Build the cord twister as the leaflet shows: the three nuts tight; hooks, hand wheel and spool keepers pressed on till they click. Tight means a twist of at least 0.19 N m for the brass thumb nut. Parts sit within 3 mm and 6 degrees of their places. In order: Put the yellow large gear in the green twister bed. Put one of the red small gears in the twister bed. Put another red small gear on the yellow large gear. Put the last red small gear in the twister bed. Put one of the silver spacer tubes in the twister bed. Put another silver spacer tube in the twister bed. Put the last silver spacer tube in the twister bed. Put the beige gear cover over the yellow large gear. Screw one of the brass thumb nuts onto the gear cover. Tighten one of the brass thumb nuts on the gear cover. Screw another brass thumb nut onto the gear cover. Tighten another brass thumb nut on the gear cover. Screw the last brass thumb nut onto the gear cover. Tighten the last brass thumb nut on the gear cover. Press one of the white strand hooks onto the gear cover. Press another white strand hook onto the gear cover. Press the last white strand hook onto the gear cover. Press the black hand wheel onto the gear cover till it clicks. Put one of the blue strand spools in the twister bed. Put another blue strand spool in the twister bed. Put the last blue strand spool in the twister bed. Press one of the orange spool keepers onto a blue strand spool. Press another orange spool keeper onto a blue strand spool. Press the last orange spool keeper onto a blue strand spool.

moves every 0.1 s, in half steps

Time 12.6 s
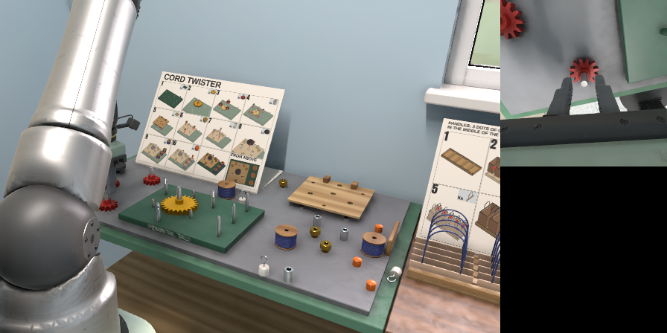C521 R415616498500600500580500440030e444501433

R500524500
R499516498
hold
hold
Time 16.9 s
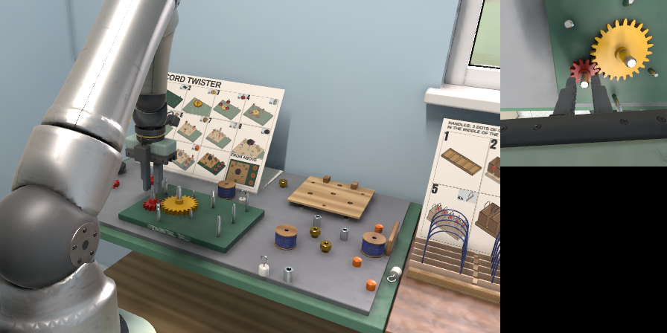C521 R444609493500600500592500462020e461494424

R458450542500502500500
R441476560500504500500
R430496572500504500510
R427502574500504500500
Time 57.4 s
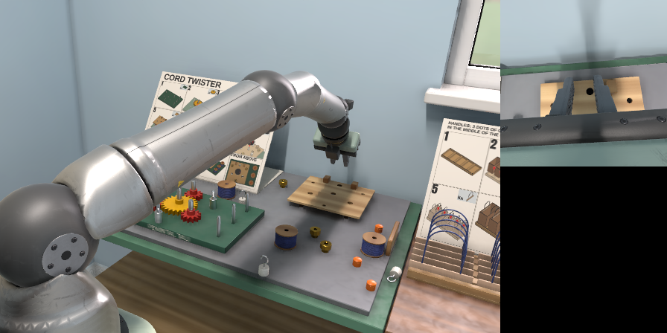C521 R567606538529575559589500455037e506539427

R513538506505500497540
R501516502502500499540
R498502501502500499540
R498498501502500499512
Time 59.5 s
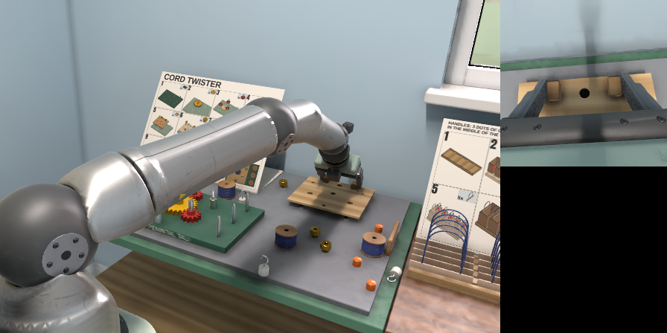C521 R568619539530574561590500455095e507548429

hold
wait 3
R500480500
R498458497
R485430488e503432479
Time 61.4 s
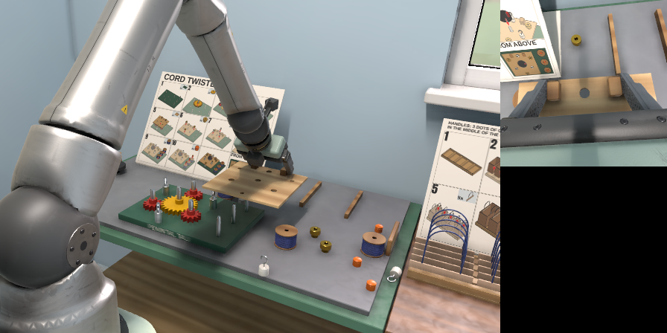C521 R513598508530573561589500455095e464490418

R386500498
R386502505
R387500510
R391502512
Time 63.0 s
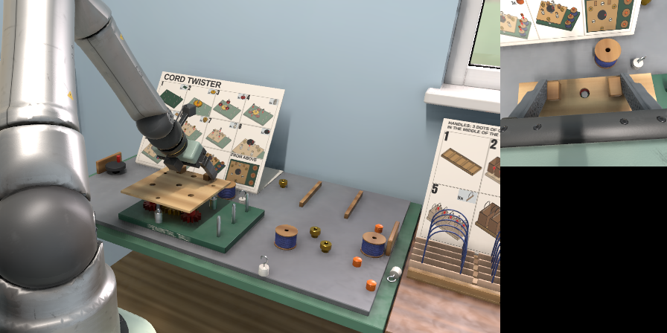C521 R469605510530573561589500455095e423493423

R500532500
R501530497
R502522499
hold
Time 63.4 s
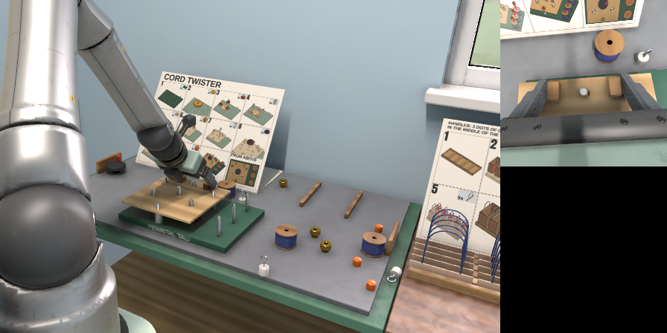C521 R469611510530573561589500455095e423497427

hold
R499500498
hold
R500500500500500500514
R498500501500500500508
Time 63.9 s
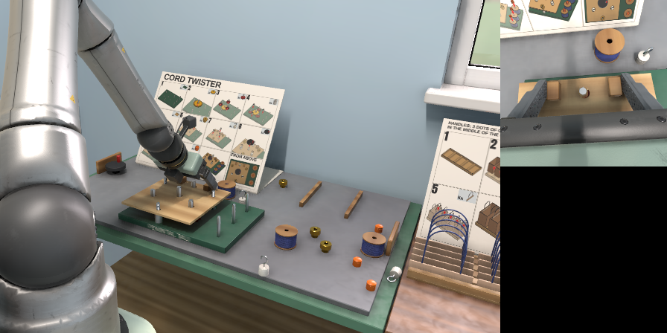C521 R469612510531573561589500455109e423497427

hold
hold
R502496499
R502478499
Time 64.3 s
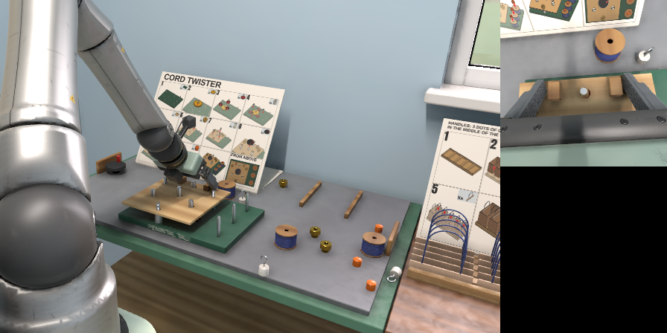C521 R469611510530573561589500455103e423497427

R507458496497500499500
R536456481489500505500
R566466466481500510500
R587482457479500511500
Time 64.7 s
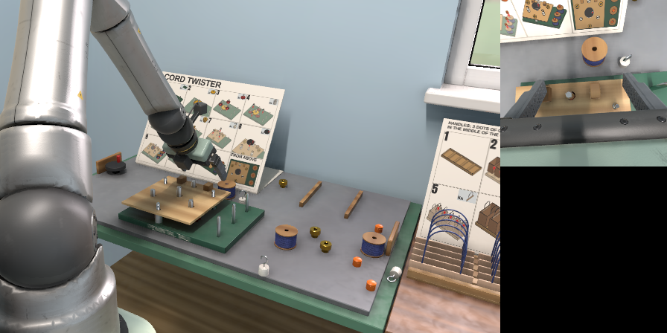C521 R477603506528579555589499455103e435488420

R587496455477500513460
R594502453475500514460
R597502451475500514460
R597504448474500515477e598508474
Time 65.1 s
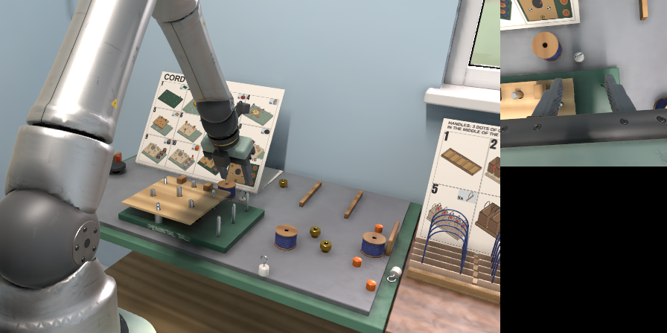C521 R497603496520590539589499455056e462485414

R597504448474500515500
R597502448474500515500
R599502447473500513500
R597504448473500513500
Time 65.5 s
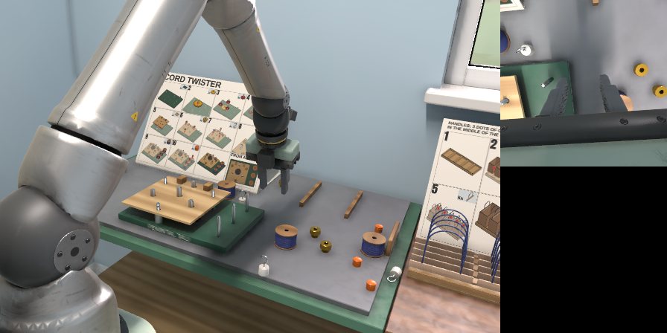C521 R519603484510598519590500456042e479490411

R596506449475500514500
R587524455477500513500
R573548462479500509500
R544558476487500506500
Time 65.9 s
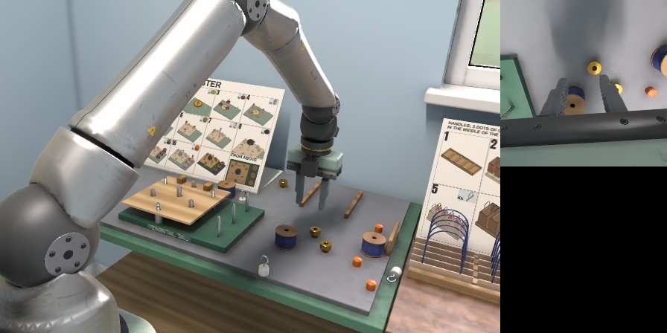C521 R539609474501600502590500456042e492500413

R519552490
R503530498
R500510500
hold
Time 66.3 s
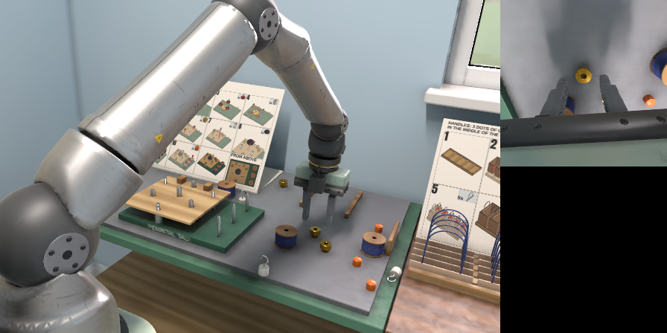C521 R541616473499600500590500456042e495505415

hold
R500520500499502498500
R500540500
R498540501
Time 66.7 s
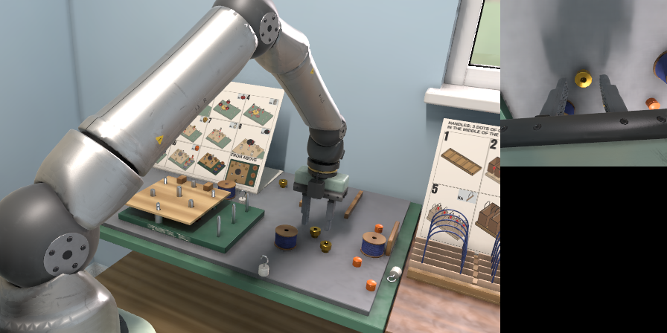C521 R541621473500600499589500455042e496507417

R500528500
R500514500
R500504500
hold
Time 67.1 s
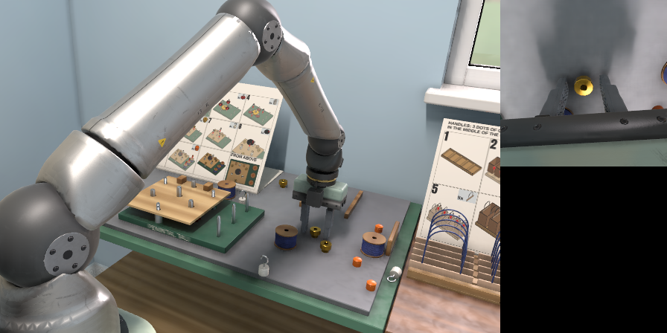C521 R541624473500600499589500455042e497509418

R500500500500500500460
R500500500500500500460
R500500500500500500462
hold
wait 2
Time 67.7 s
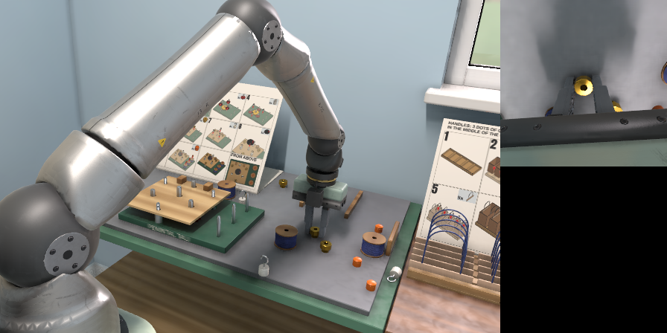C521 R541624473500600499589500455022e497509418

R500480500
R497454499500498500500
R486426500500486500500
R472410501500472500500
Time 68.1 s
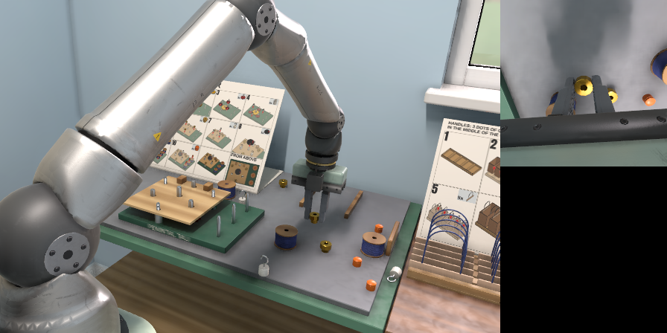C521 R539612473501600500592499462022e494504415

R449422502500450500500
R427448502498428501500
R420474502498420501500
R420492502500418500500
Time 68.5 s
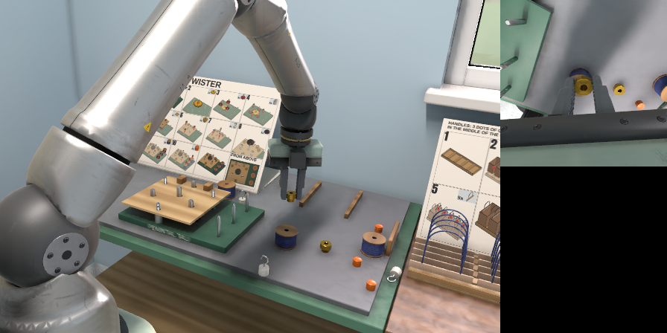C521 R523602473501600500599499516022e488493408

R418500503500418500500
R418500503498418501500
R418500503498418501500
R418500503501418502500
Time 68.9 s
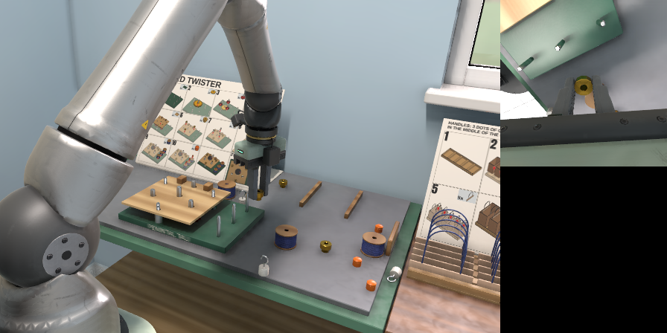C521 R505602474501600500569500572022e484489406

R418500503501418502500
R418500503500418500500
R418498503500420500500
R417498502498420501500
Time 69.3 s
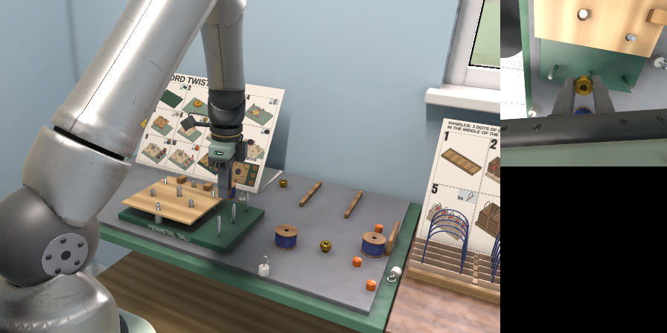C521 R486602474501600500513500599022e481487404

R418500503498418501500
R418502503500418500500
R418502503501418502500
R417500502501418502500
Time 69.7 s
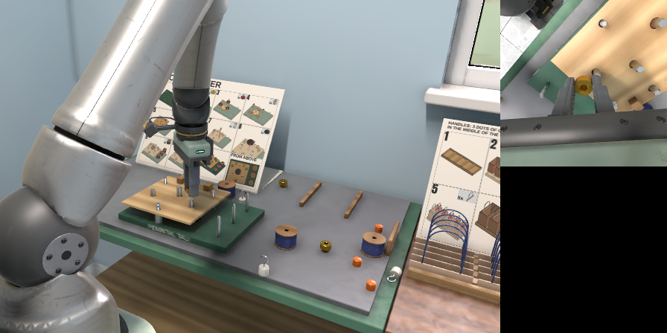C521 R468602475500600500450500587022e480487405

R420502502500420500500
R423506503500422500500
R438514505500438500500e507520522
R458520501498460501500e510520522
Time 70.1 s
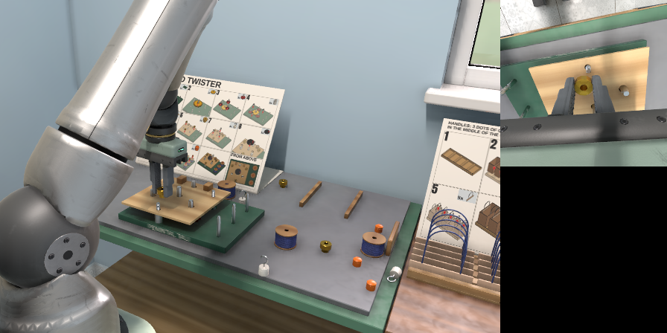C521 R452605475501600500413500550022e479489409

R478514500499480503500
hold
R502500499500500500500
hold
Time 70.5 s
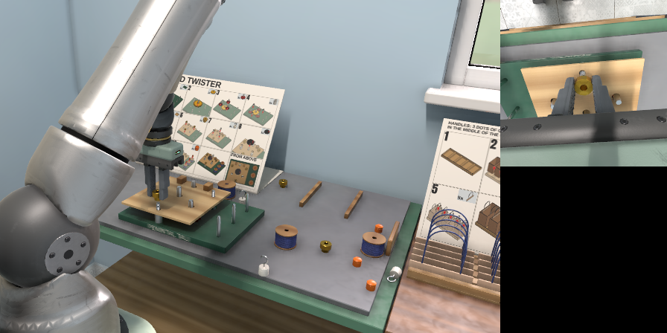C521 R451606475500600500411500545022e480491411

hold
R502504499502500499500
R502510499
R502512499
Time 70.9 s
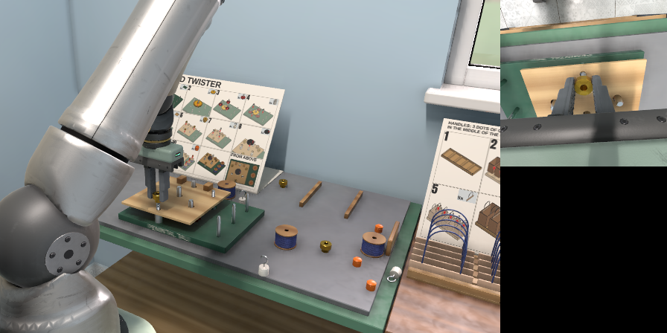C521 R451607475500600501411500545022e480491411

R500514500
R500518500
R500520500
R500512500
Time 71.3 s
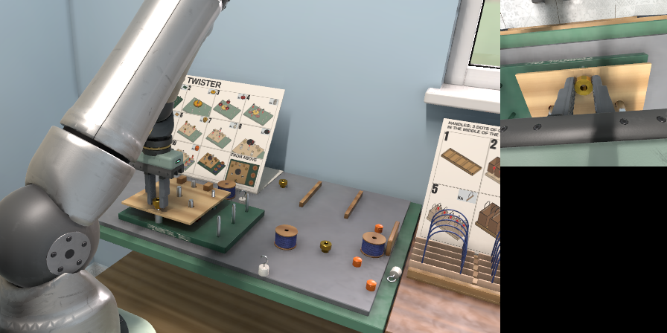C521 R451611475500600501411500545022e480492413

hold
hold
R501502502500542500500
R501502502500586500500
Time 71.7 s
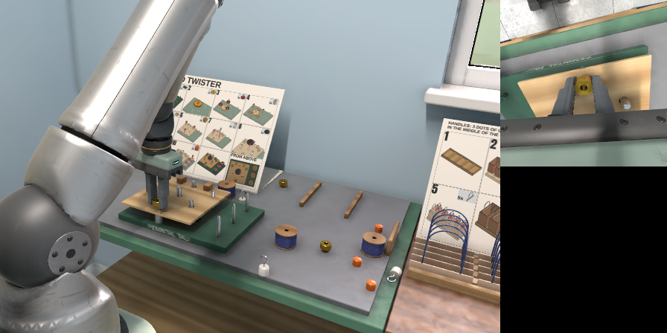C521 R451611475500600501423500564022e479492413

R501502502501602497500
R501502502501602497500
R501502502500602500500
R503502501500604500500
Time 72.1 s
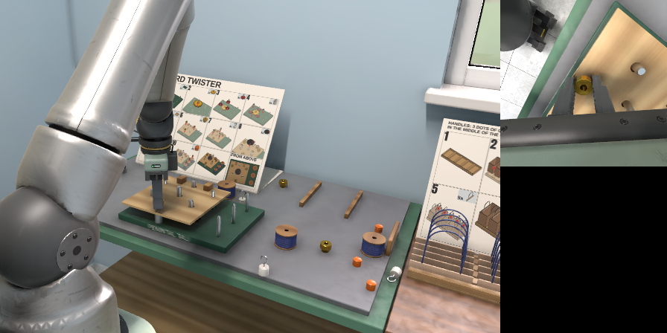C521 R451611475501600500491500600022e470488414

R503502501499602498500
R502502499500602500500
R502502499502602499500
R502502499499602498500
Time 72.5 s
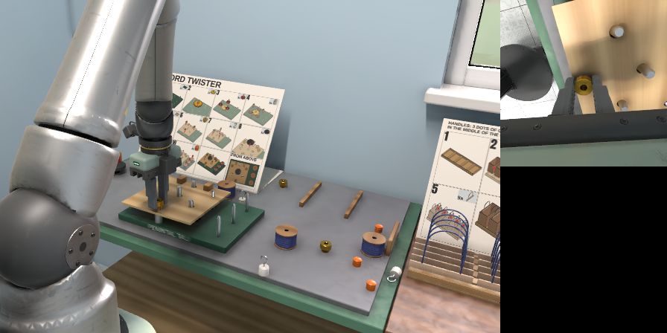C521 R451611475501600500564500577022e462486414

R502502499499602498500
R502502499499602498500
R502502499500602500500
R502502499502602499500
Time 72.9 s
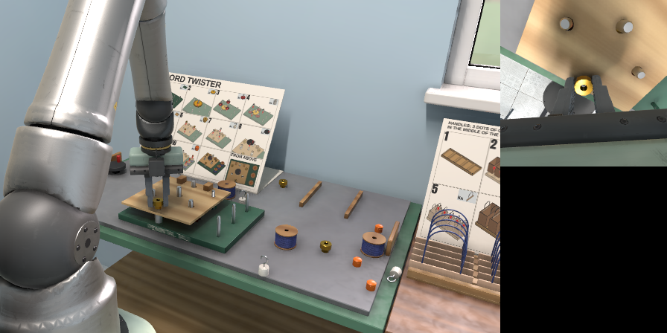C521 R451611475500600500600500509022e455485415

R502502499499602498500
R500502500499600498500
R500502500500600500500
R500502500500602500500
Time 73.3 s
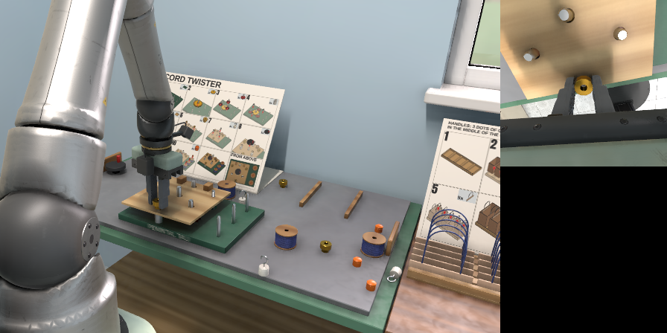C521 R451611475500600499577500436022e448485416

R500502500499600498500
R500502500500600500500
R500502500500602500500
R500502500499602498500
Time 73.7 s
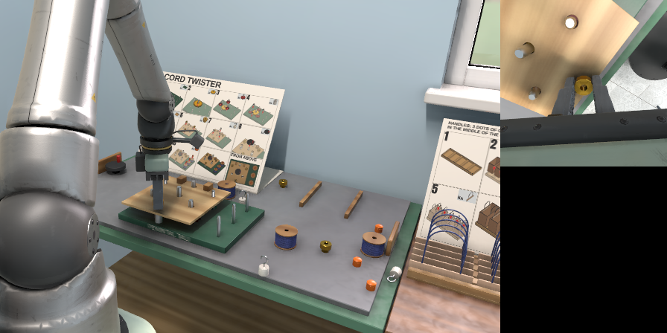C521 R451611475499600500508500400022e440485416

R500502500499600498500
R500502500500600500500
R500502500502600499500
R500502500499600498500
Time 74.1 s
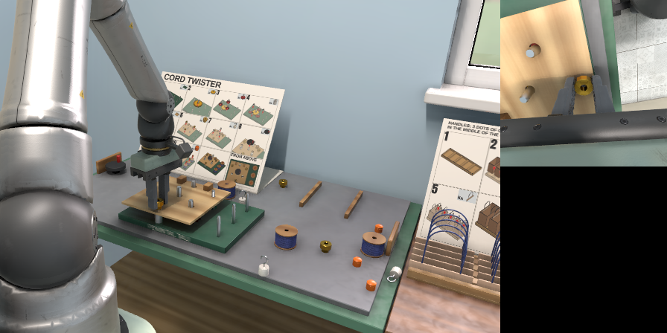C521 R451611475499600500436500423022e433486416

R500502500500602500500
R500502500502594499500
R501502502499556498500
R501502502500518500500
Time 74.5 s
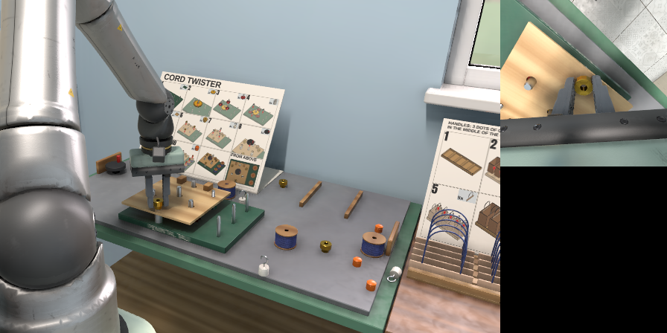C521 R451611475500600500405500468022e426487417

hold
hold
R500500500500500500500
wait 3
R500500500500498500514
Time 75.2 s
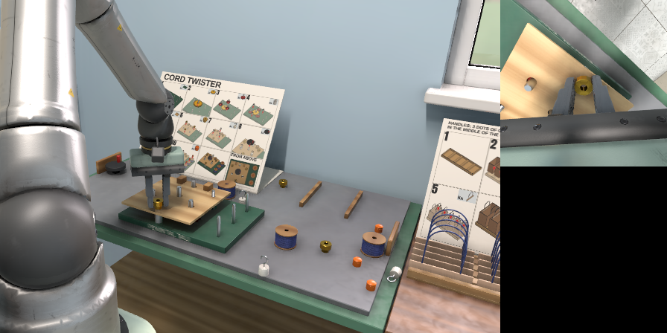C521 R451611475500600500405500469022e426487417

R500500500500498500507
R500500500500500500500
hold
R500500500500484500500
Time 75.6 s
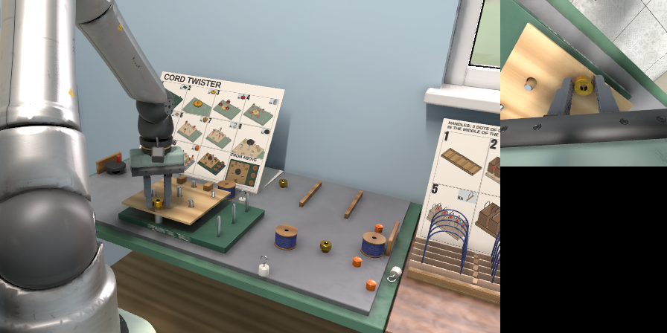C521 R451611475500600500406500467029e426487417

R500502500500442500500
R501502502500410500500
R501502502500402500500
R500500500500400500500
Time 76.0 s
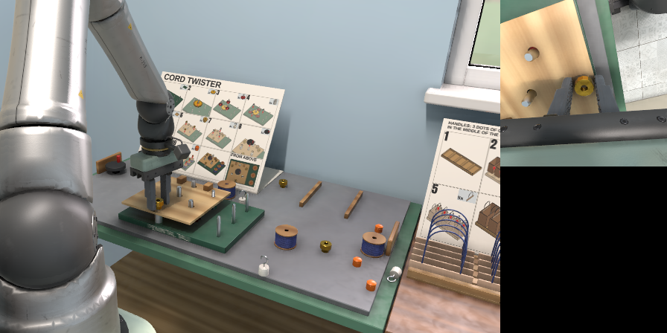C521 R451612475500600500446500416029e432486417

R499500498500398500500
R499500498500398500500
R500500500498400501500
R500500500498400501500
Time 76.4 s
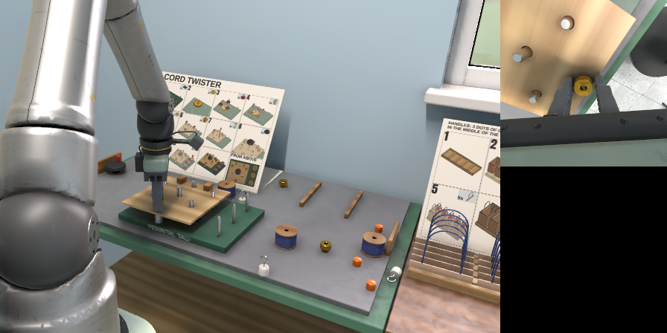C521 R451611475500600499522499402029e439485416

R500500500500400500500
R500500500500400500500
R500500500500400500500
R500500500500400500500
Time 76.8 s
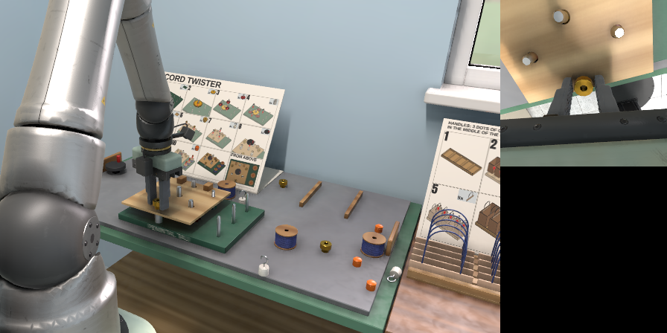C521 R451612475500600500584499446029e446485416

R500500500498398501500
R500500500498398501500
R500500500500400500500
R500500500500400500500
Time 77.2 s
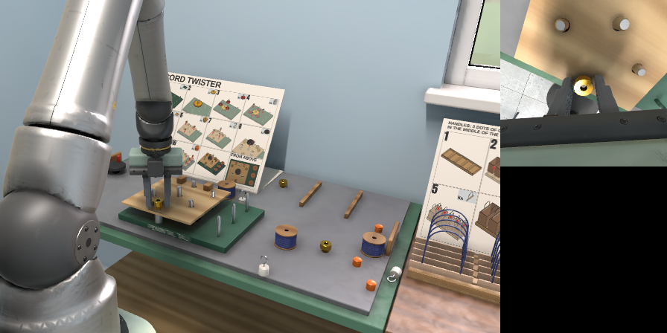C521 R451611475501600500597499522029e454485415

R500502500500400500500
R502502499500400500500
R500500500500400500500
R500500500500400500500
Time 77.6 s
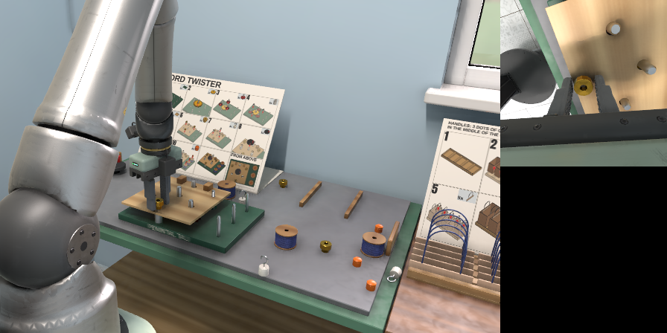C521 R451612475501600500553499585029e461486415

R500500500500400500500
R500500500500400500500
R500500500500400500500
R500500500500400500500
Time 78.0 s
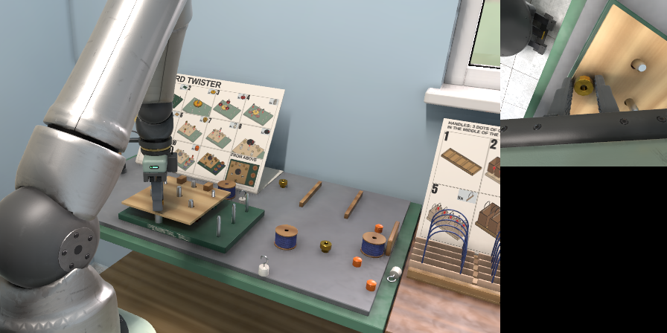C521 R451612475501600501478499598029e469488414

R500500500500398500500
R500500500499398498500
R501500502500400500500
R500500500498416501500
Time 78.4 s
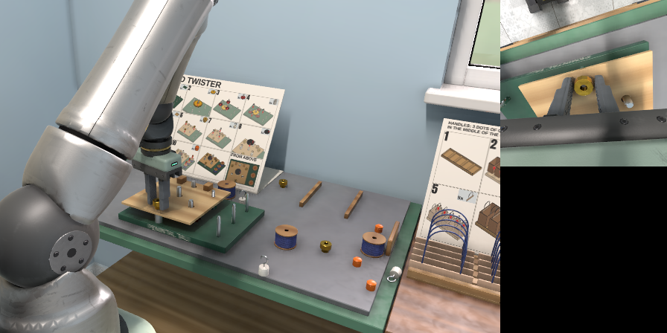C521 R451612475501600501416500555029e477491414

R500500500500456500500
R498500501500488500471
hold
hold
hold
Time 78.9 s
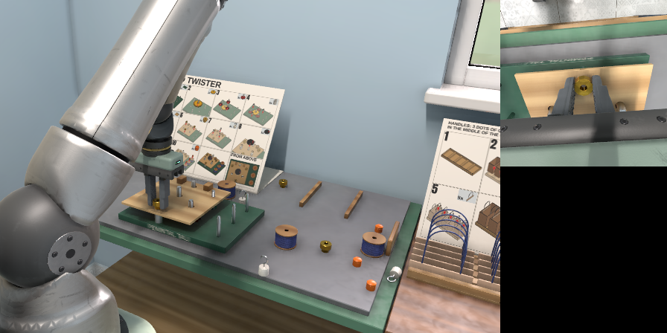C521 R451611475501600501410500544022e480492414

R500500500500518500500
R500500500500558500500
R500500500500588500500
R500500500500598500500
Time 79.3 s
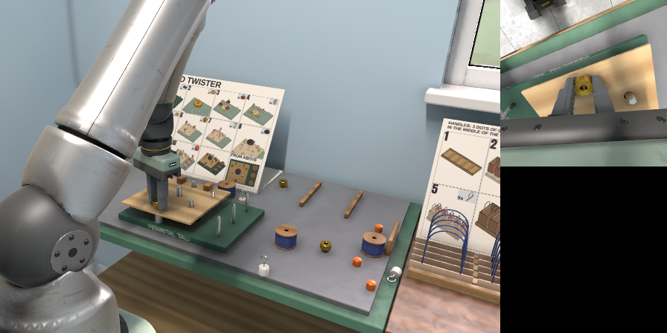C521 R451612475501600500434500575022e475490414

R500500500500602500500
R500500500502602499500
R500500500502600499500
R500500500500600500500
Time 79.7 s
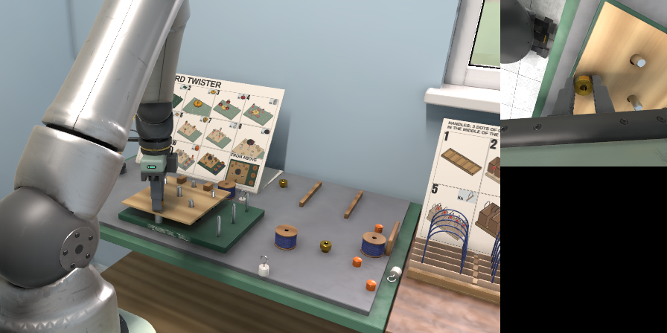C521 R451612475501600500507500600022e467487414

R500500500500600500500
R500500500502602499500
R500500500502602499500
R500500500502600499500
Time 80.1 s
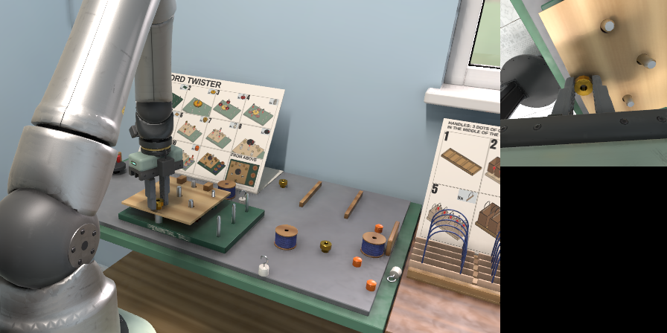C521 R451612475501600499576500565022e459486415

R500500500502600499500
R500500500502600499500
R500500500500600500500
R500502500499600498500
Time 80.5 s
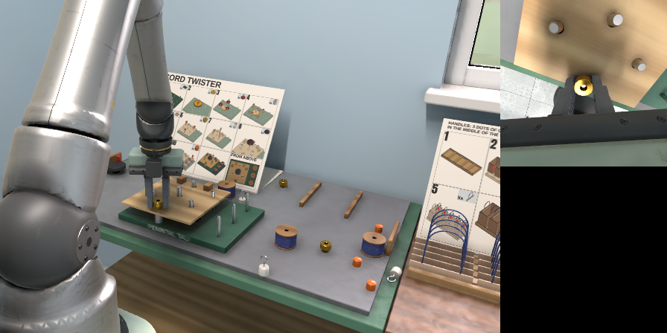C521 R451612475500600499600500493022e452485415

R500502500499600498500
R500502500500602500500
R500502500500602500500
R500502500499600498500
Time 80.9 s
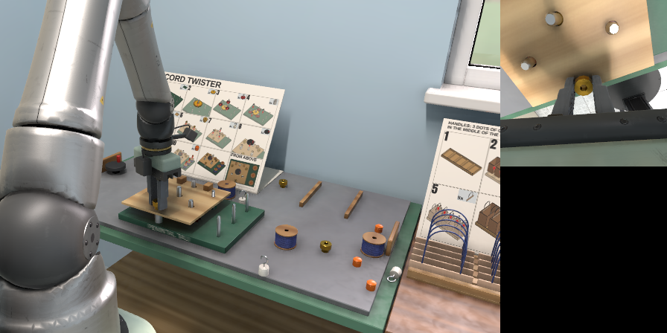C521 R451612475500600499565500424022e445485416

R500502500501600497500
R500502500501602497500
R500502500500600500500
R500502500500600500500
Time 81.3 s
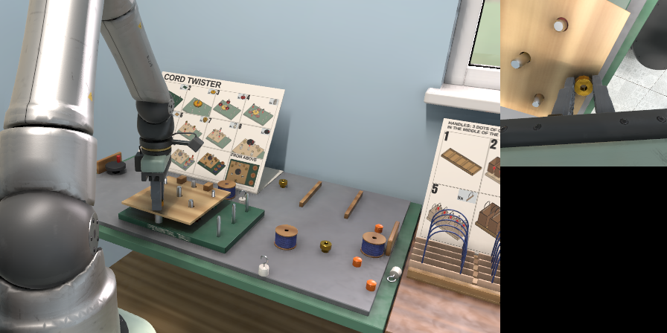C521 R451612475500600500493500400022e437485417

R500502500500600500500
R500502500500600500500
R500502500500602500500
R500502500500602500500
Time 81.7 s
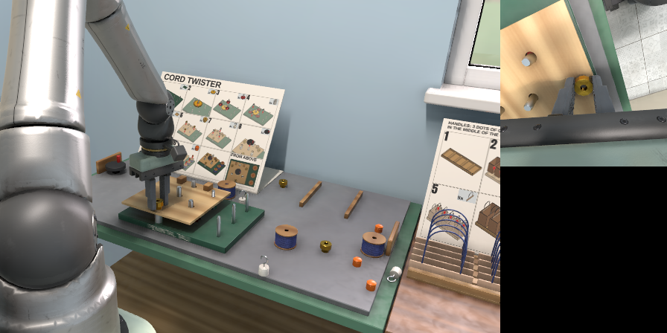C521 R451612475499600500424500435022e430487417

R500502500500584500500
R500500500499544498500
hold
hold
